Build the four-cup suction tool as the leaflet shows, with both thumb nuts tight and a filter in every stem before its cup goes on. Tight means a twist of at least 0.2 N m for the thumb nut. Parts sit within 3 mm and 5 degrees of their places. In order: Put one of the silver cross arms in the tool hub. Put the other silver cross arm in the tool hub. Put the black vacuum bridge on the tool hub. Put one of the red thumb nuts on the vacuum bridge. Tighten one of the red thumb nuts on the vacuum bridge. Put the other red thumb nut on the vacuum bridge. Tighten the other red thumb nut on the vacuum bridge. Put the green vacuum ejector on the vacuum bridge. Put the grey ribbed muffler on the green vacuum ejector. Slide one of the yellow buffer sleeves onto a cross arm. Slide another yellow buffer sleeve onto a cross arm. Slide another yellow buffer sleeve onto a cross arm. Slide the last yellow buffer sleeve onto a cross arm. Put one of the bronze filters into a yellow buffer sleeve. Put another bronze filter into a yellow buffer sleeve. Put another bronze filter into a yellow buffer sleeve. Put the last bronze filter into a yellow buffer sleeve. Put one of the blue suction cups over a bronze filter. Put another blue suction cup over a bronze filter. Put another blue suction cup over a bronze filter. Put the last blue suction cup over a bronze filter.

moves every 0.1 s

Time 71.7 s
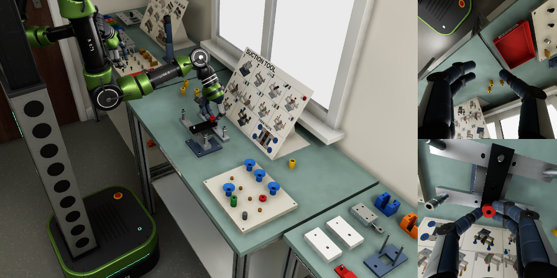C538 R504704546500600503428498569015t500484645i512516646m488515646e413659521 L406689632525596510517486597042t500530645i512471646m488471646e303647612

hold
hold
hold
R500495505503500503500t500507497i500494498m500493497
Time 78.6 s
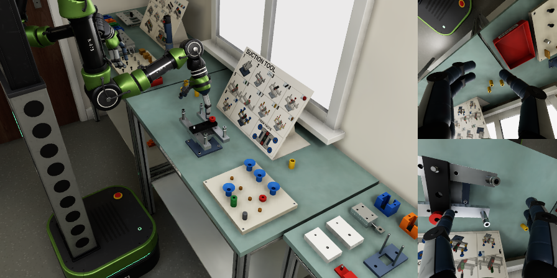C538 R488700561483597517431476568126t500431648i512574647m488574646e412659520 L405689632525596510517486597042t500530645i512471646m488471646e303647612

R531499506t500494498
R529499499t500491496
R524499492t500487495
R511500487t500493497
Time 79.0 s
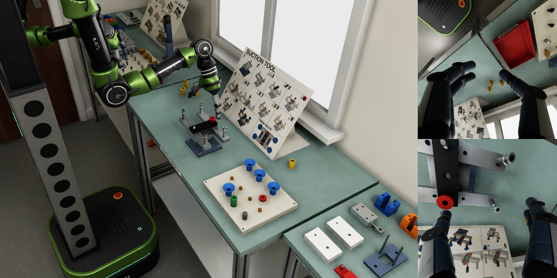C538 R497700561482597517431475568126t500423645i512574647m488574646e419658524 L406689632524596510517486597042t500530645i512471646m488471646e303647612

R500500485t500499500
R487500485t500502501
R478500487
R472500490
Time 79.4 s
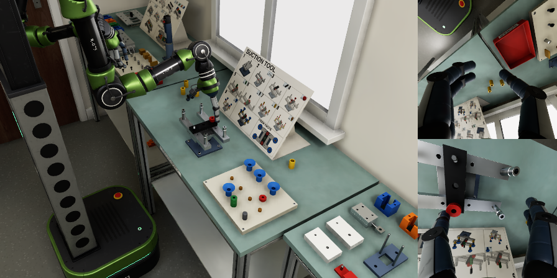C538 R494700557483597517430476568126t500421644i512574647m488574646e416658522 L406689632524596510517486597042t500530645i512471646m488471646e303647612

R470500493t500503501
R471498498t500507503
R476497505t500510505
R487497512t500511505
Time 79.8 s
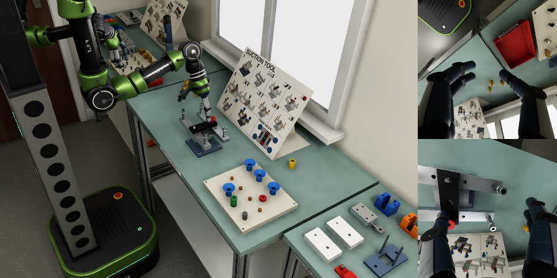C538 R486700556483597517431476568126t500424645i512574647m488574646e409659518 L406689632524596510517486597042t500530645i512471646m488471646e304647612

R498499515t500508503
R510501514t500501500
R519502513t500497499
R525501509
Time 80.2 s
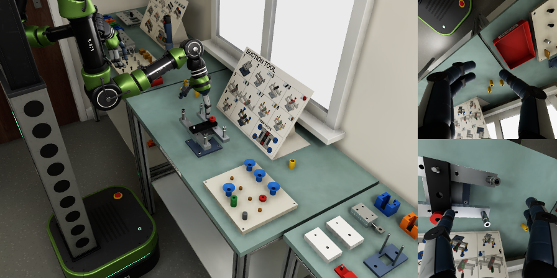C538 R488700561483597517431476568125t500432648i512574647m488574646e412659520 L405689632525596510517486597042t500530645i512471646m488471646e303647612

R530499505t500493497
R528499499t500490496
R524499493t500486494
R512500487t500487495
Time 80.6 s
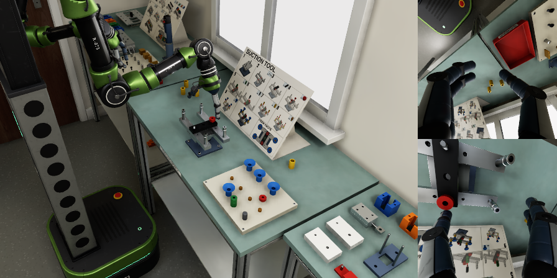C538 R497700561482597517431475568126t500424645i512574647m488574646e419658524 L406689632524596510517486597042t500530645i512471646m488471646e303647612

R500501485t500498499
R488501484t500502501
R479501485t500504502
R473500489
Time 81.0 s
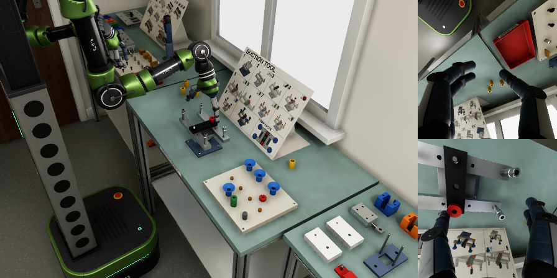C538 R494700556483597517431476568126t500421644i512574647m488574646e416658522 L406689632524596510517486597042t500530645i512471646m488471646e303647612

R471499494t500503501
R471498500
R475497506t500509504
R485498511t500509504
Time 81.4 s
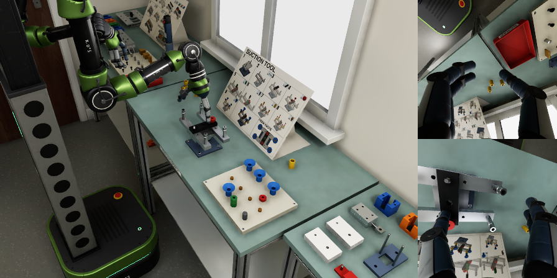C538 R485700556483597517431476568126t500425645i512574647m488574646e409659518 L406689632524596510517486597042t500530645i512471646m488471646e304647612

R497499515t500505502
R511502515t500499500
R521504515
R527504511
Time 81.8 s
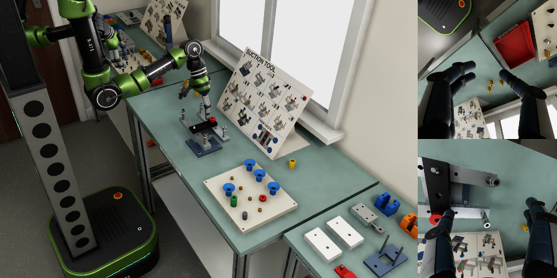C538 R488701561483597517431476568126t500431648i512574647m488574646e412659520 L405689632525596510517486597042t500530645i512471646m488471646e303647612

R531502507t500494498
R529500499t500491496
R524498493t500488495
R514498492
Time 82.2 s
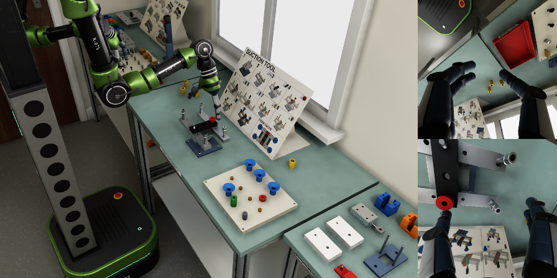C538 R497701561482597517431475568126t500424645i512574647m488574646e419658524 L406689632524596510517486597042t500530645i512471646m488471646e303647612

Rt500499499
R501498498t500502501
hold
hold
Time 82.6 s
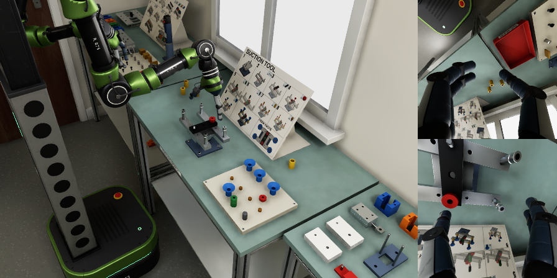C538 R498701560483597517431476568126t500424645i512574647m488574646e420658524 L406689632525596510517486597042t500530645i512471646m488471646e303647612

hold
R497501494
R492501489
R485501485
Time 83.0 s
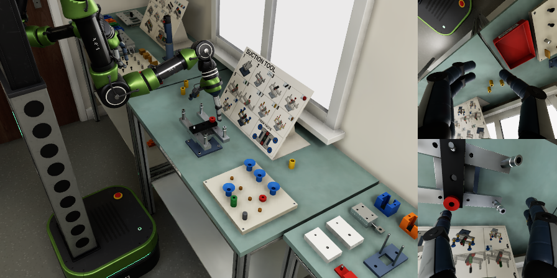C538 R497701559483597517431476568126t500425646i512574647m488574646e419658523 L406689632524596510517486597042t500530645i512471646m488471646e303647612

R478500485
R472500488
R468500492
R469498499t500506503
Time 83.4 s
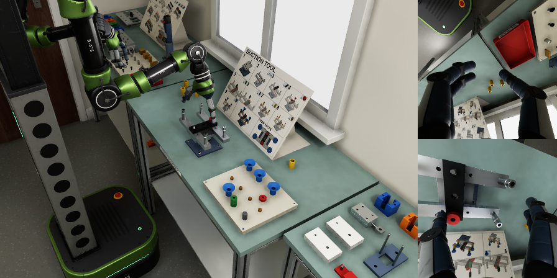C538 R489701555483597517430476568126t500418642i512574647m488574646e411659520 L406689632524596510517486597042t500530645i512471646m488471646e303647612

R475497506t500509504
R487498512t500509504
R499500515t500503501
R512503514t500499500
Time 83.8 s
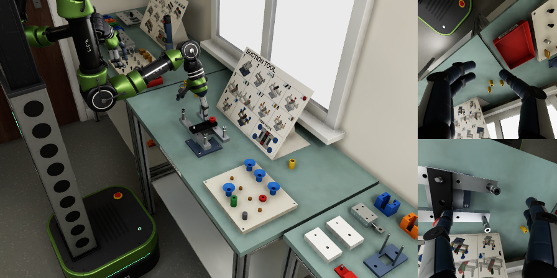C538 R485701559483597517431476568126t500427646i512574647m488574646e409659518 L405689632525596510517486597042t500530645i512471646m488471646e303647612

R522503513t500498499
R528502509
R531500505t500494497
R529498499t500489496
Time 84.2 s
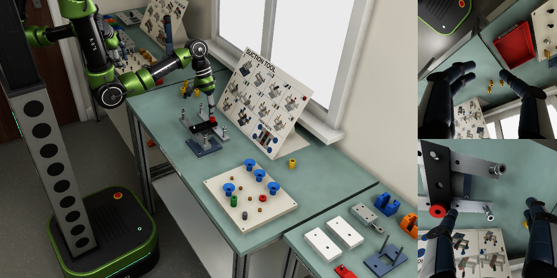C538 R493701562483597517431475568122t500435649i512574647m488574646e416658522 L405689632525596510517486597042t500530645i512471646m488471646e303647612

R524497492t500485494
R512498487t500487495
R500499485t500498499
R487500484t500502501
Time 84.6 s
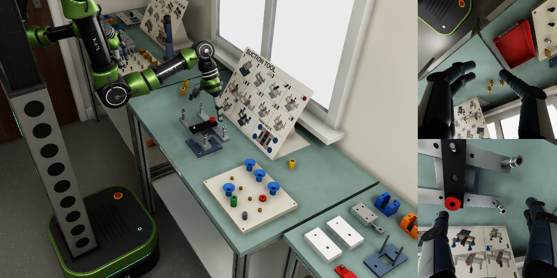C538 R497701558482597517431475568126t500421644i512574647m488574646e419658523 L406689632524596510517486597042t500530645i512471646m488471646e304647612

R477500485t500504502
R471500489t500503501
R469498493
R471497499t500506503
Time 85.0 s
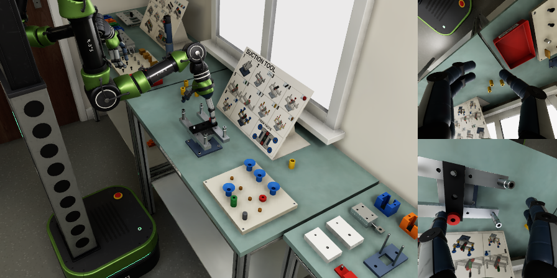C538 R489701555483597517431476568126t500419643i512574647m488574646e411659520 L406689632524596510517486597042t500530645i512471646m488471646e303647612

R477496505t500509504
R488498511t500508503
R499501515t500502501
R510503515t500499499
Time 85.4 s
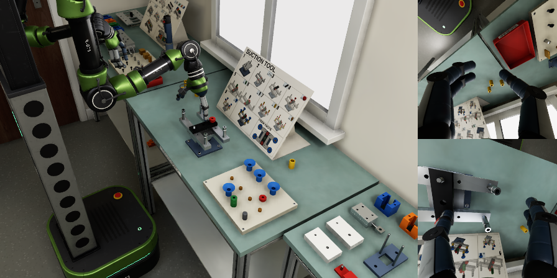C538 R485700558483597517431476568126t500427646i512574647m488574646e409659518 L405689632525596510517486597042t500530645i512471646m488471646e303647612

R519503514t500498499
R525501510t500498499
R530499506t500494498
R529498500t500490497
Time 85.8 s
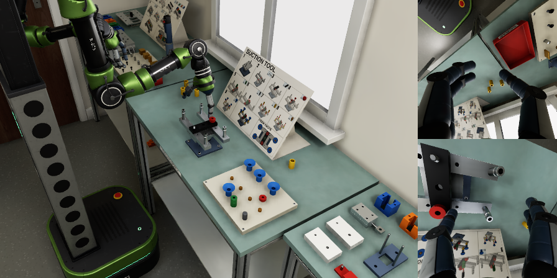C538 R492701562482597517431475568122t500435649i512574647m488574646e415658522 L405689632525596510517486597042t500530645i512471646m488471646e303647612

R525498493t500486495
R513500487t500487494
R500501484t500496498
R488501485t500501500
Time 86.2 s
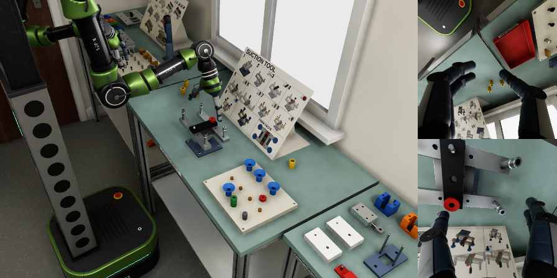C538 R496701558482597517431475568126t500421644i512574647m488574646e418658523 L406689632524596510517486597042t500530645i512471646m488471646e304647612

R479500486t500503502
R473500489t500503501
R469499492t500504502
R471497498t500507503
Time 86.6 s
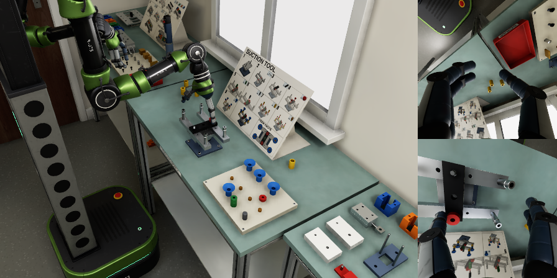C538 R489701555483597517431476568126t500419643i512574647m488574646e411659520 L406689632524596510517486597042t500530645i512471646m488471646e304647612

R477495502t500510504
R493492493t500509504
R509491481t500502501
R528493482t500498500
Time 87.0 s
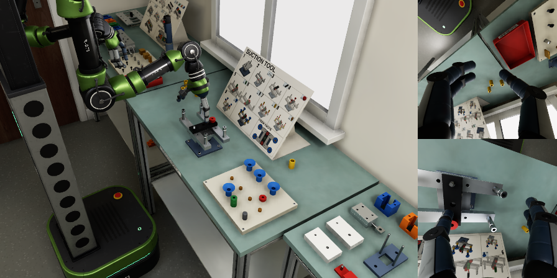C538 R486699553483597517431476568126t500427647i512574647m488574646e408659518 L405689632525596510517486597042t500530645i512471646m488471646e303647612

R540497493t500497499
R535505515
R522512530
R509512529
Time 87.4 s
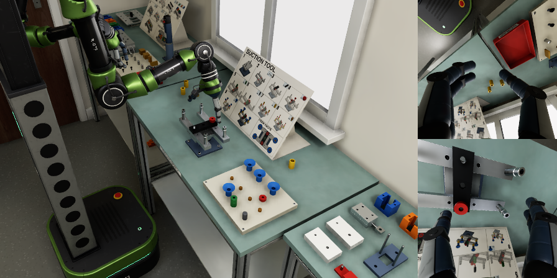C538 R497701556482597517431475568126t500425646i512574647m488574646e417658522 L406689632524596510517486597042t500530645i512471646m488471646e303647612

hold
hold
hold
hold
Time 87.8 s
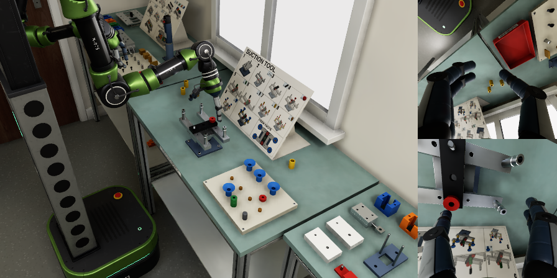C538 R497702559483597517431476568126t500425646i512574647m488574646e419658524 L406689632525596510517486597042t500530645i512471646m488471646e303647612

hold
R497499496
R493498492
R485497487
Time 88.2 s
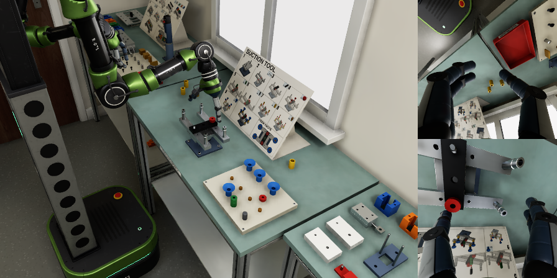C538 R496702558483597517431476568126t500425646i512574647m488574646e418658523 L406689632524596510517486597042t500530645i512471646m488471646e303647612

R478497486
R472498488
R469498492
R471497499t500506502
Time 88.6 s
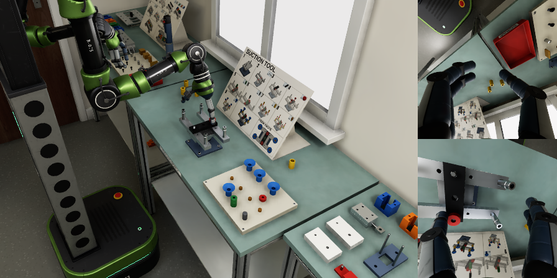C538 R489701555483597517431476568126t500420643i512574647m488574646e411659519 L406689632524596510517486597042t500530645i512471646m488471646e303647612

R478495503t500508503
R494493494t500506502
R511491483t500501501
R529493484t500499500
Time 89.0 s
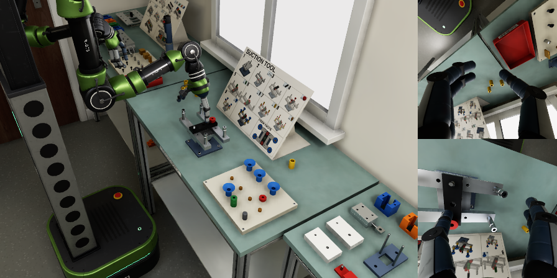C538 R487699553483597517431476568126t500427646i512574647m488574646e408659518 L405689632525596510517486597042t500530645i512471646m488471646e303647612

R540497496t500498499
R534504517
R521509531
R506509525
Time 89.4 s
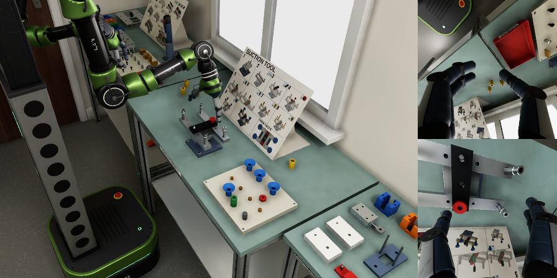C538 R497700557482597517431475568126t500425645i512574647m488574646e417658522 L406689632524596510517486597042t500530645i512471646m488471646e303647612

R496505509
R486502493
R478499486
R472499487
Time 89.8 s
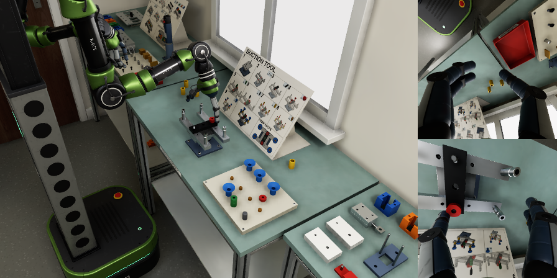C538 R494701556483597517430476568126t500421643i512574647m488574646e415658522 L406689632524596510517486597042t500530645i512471646m488471646e303647612

R469499491t500502502
R470498499t500506503
R476497505t500508504
R485497506t500507503
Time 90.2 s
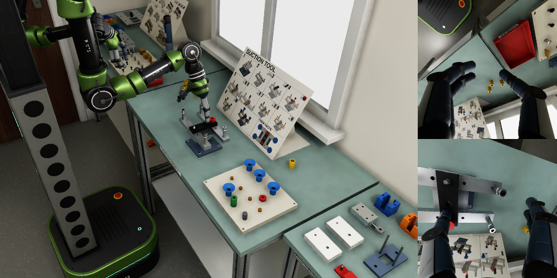C538 R485700556483597517431476568126t500425646i512574647m488574646e408659518 L406689632525596510517486597042t500530645i512471646m488471646e304647612

Rt500502501
Rt500499500
Rt500498499
hold
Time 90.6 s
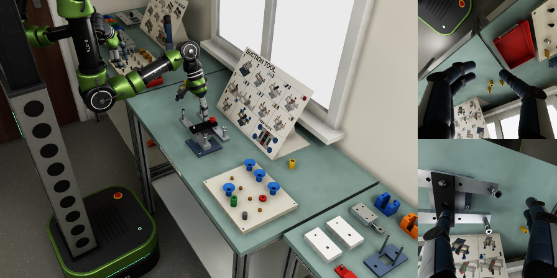C538 R484700557483597517431476568126t500425646i512574647m488574646e408659518 L406689632524596510517486597042t500530645i512471646m488471646e303647612

hold
R509497489t500508500i500491500m500491500
R521496478500498500500t500512500i500488500m500487500
R536503467499490497500t500512500m500488500
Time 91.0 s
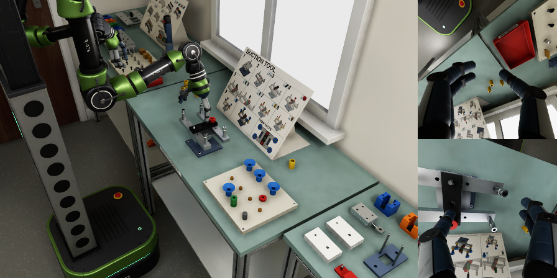C538 R487700553482597517430476567113t500434646i512564647m488564647e408659518 L405689632525596510517486597042t500530645i512471646m488471646e303647612

R544513465498480494500t500511499i500490499m500489499
R545517476496464490500t500511500i500490500m500488500
R540515491495451486500t500511500i500489500m500488500
R527510501494442483500t500512500i500489500m500487500
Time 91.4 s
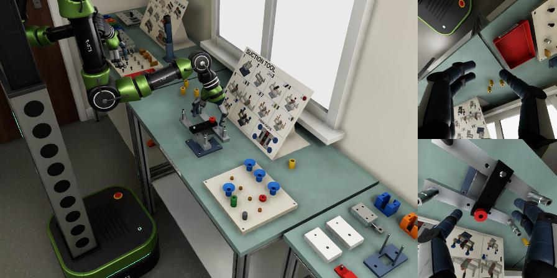C538 R501704545487599507408485536087t500447646i512553647m488550647e411659520 L406689632524596510517486597042t500530645i512471646m488471646e303647612

R514505504495441482500t500511500i500489500m500488500
R504502503496457486500t500511500i500489500m500488500
R500500501498475491500t500512500i500489500m500488500
Rt500512500i500488500m500488500
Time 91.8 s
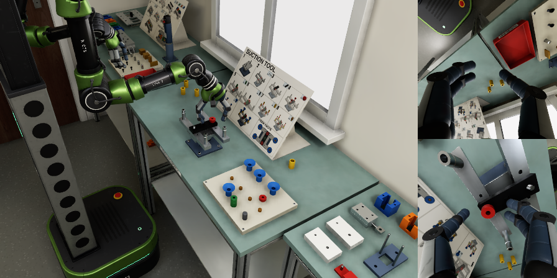C538 R504705546499600499400499492060t500461646i512540647m488536646e406659518 L405689632525596510517486597042t500530645i512471646m488471646e303647612

Rt500512500i500488500m500488500
Rt500512500i500488500m500488500
R500500500t500512500i500487500m500488500
Rt500513500i500487500m500488500
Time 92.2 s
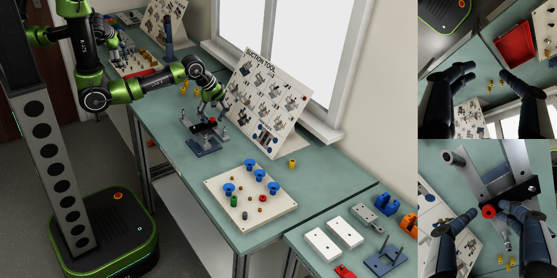C538 R504705546500600500400500490032t500475646i512526647m488522647e405659517 L406689632524596510517486597042t500530645i512471646m488471646e303647612

Rt500513500i500487500m500488500
Rt500506500i500488500m500495500
Rt500506500i500494500m500499500
Rt500507497i500496498m500495498
Rt500518492i500488495m500486495
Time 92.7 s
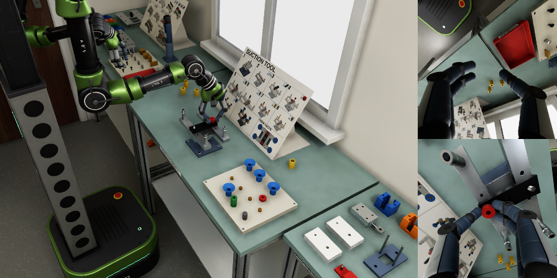C538 R504705546500600500400500490017t500483647i512517648m488517647e405659517 L406689632525596510517486597042t500530645i512471646m488471646e303647612

Rt500520491i500486494m500484494
Rt500518492
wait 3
R499499499500511500500t500520491i500485494m500483493
R498499499500523500500t500521489i500484493m500481492
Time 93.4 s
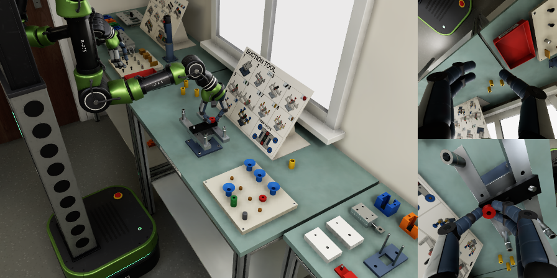C538 R504706546500600500400500492014t500484645i512515647m488516647e405659517 L406689632524596510517486597042t500530645i512471646m488471646e303647612

R498498499500533499500t500522489
R498498499500537499500t500523489i500483493m500480492
R498498499500538499500t500526487i500481492m500478491
R499498499500539500500t500529484i500479490m500476489
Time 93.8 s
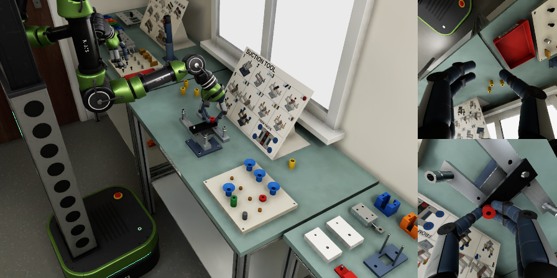C538 R504706546500600500404500529014t500484645i512515646m488516647e407659518 L406689632524596510517486597042t500530645i512471646m488471646e303647612

R499498499500539500500t500530483i500478490m500474488
R499498499500537500500
R499498499499527499500
hold
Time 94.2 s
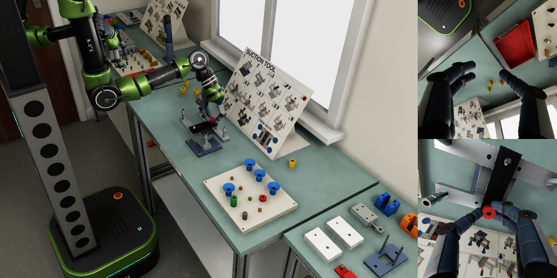C538 R504706546500600500422500563013t500485645i512514646m488516647e412659520 L406689632524596510517486597042t500530645i512471646m488471646e303647612

hold
R499498499500503500500
hold
hold
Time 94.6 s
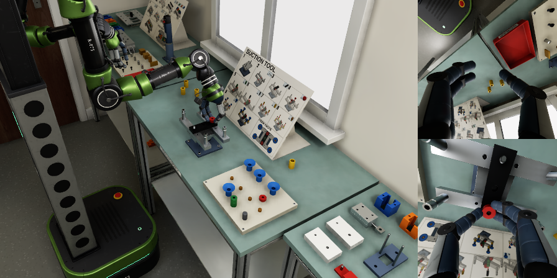C538 R504706546500600500426500567014t500485645i512515646m488516647e413659520 L406689632524596510517486597042t500530645i512471646m488471646e303647612

hold
R499498499500507500500
R499498499500513500500
R499498499500518500500
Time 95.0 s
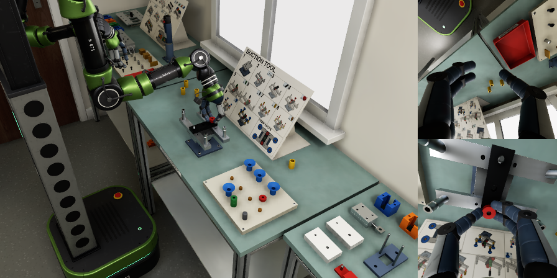C538 R504706545500600500429500571013t500485645i512515646m488516647e414659521 L406689632524596510517486597042t500530645i512471646m488471646e303647612

R499498499500519500500
R499498499500515500500
hold
hold
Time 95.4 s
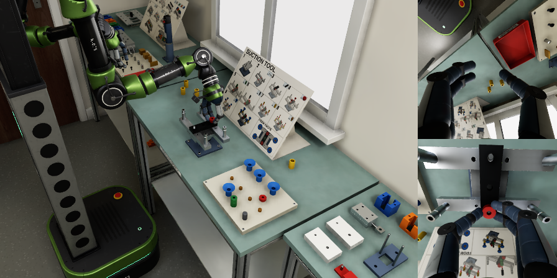C538 R504706545500600500442500581014t500485645i512515646m488516647e416658522 L406689632524596510517486597042t500530645i512471646m488471646e303647612

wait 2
R499497499t500522489i500483493m500479491
R500496499t500508497i500494498m500493498
Rt500499500i500501500m500501500
R500496499t500498500i500502500m500502500
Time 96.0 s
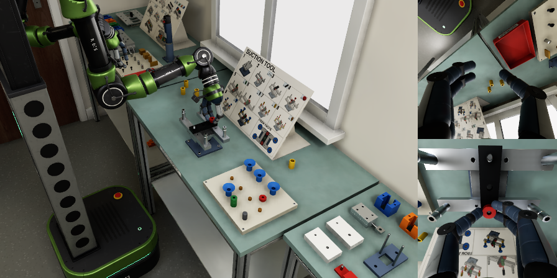C538 R504705545499600500443500582016t500484645i512516647m488518647e416658522 L406689632524596510517486597042t500530645i512471646m488471646e303647612

Rt500497500i500503500m500502500
Rt500496499i500503499m500502499
Rt500492500i500507499m500506499
Ri500508499
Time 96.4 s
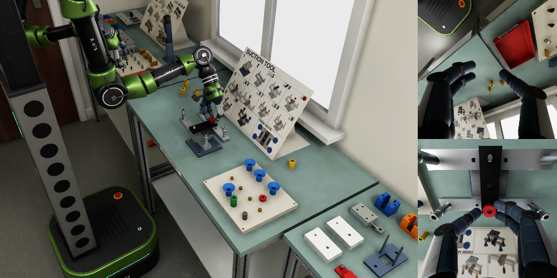C538 R504704545500600500443500582025t500479645i512520646m488522647e417658522 L406689632525596510517486597042t500530645i512471646m488471646e303647612

Rt500495501i500505500m500504500
R499494500i500501501m500501500
R499481501m500499500
R502467497i500499500
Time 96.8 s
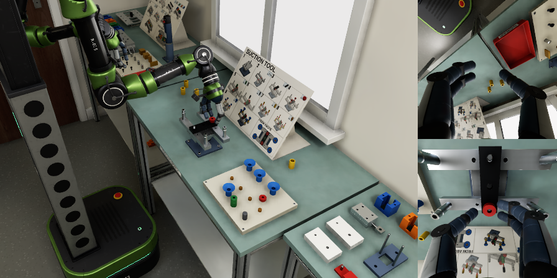C538 R504703545500600500443500582034t500474645i512525647m488525647e417658522 L406689632524596510517486597042t500530645i512471646m488471646e303647612

R507457488
R513460473
R520472457
R526489446
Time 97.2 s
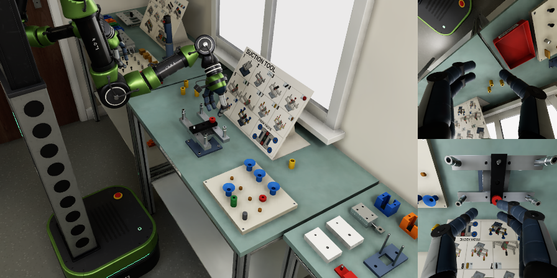C538 R507691539500600500443500582033t500474646i512524646m488525647e420658523 L406689632525596510517486597042t500530645i512471646m488471646e303647612

R530503441
R531513440499501499500
R531519440499501499500
R531521439
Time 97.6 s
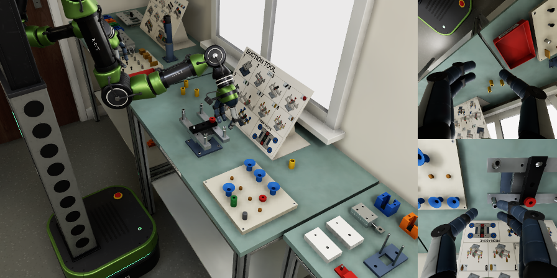C538 R517693520500600500444500583033t500474646i512524646m488524647e424658521 L406689632525596510517486597042t500530645i512471646m488471646e303647612

R531521437
R530520436
R530519436
R531518438
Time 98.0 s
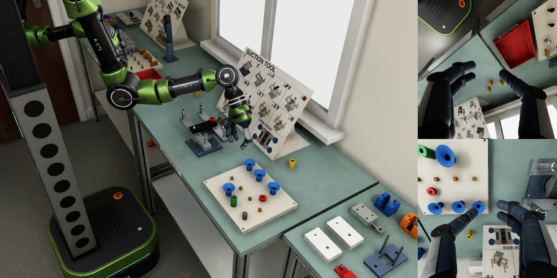C538 R526700500500600500444499583033t500474646i512524646m488524647e431656518 L406689632525596510517486597042t500530645i512471646m488471646e303647612

R532518439
R531518440500501499500
R529518439
R527521441
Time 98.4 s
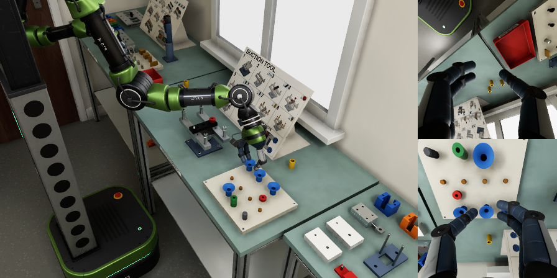C538 R536706481499600501444499583033t500474646i512524646m488524647e442653512 L406689632525596510517486597042t500530645i512471646m488471646e303647612

R527526443
R523531453
R517532467
R510528482
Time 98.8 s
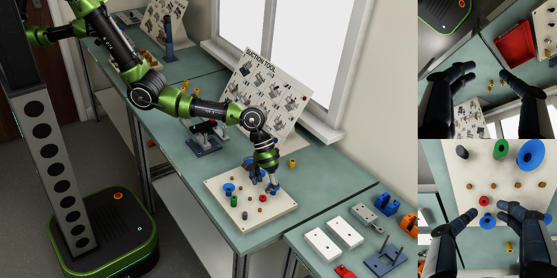C538 R543715464499600501445499583033t500474646i512524646m488524647e452647505 L406689632524596510517486597042t500530645i512471646m488471646e303647612

R504518493
hold
hold
hold
